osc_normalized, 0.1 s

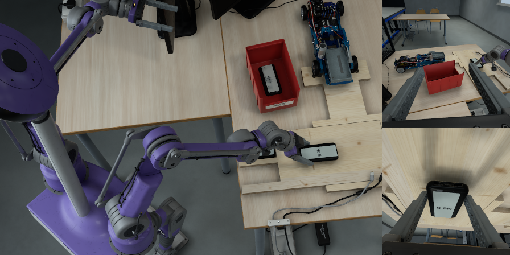R 516 -468 48, 41 -39 -82, 70 71 1, 66. L 494 93 408, 50 -82 -27, -83 -54 11, 80. Camera -141 -775 1719, 25 38 -89, 65 -75 -13

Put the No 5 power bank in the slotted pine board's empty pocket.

[0.000, 0.001, 0.060, 0.000, 0.000, 0.000, -0.36, 0.000, 0.000, 0.000, 0.000, 0.000, 0.000, -1.00]
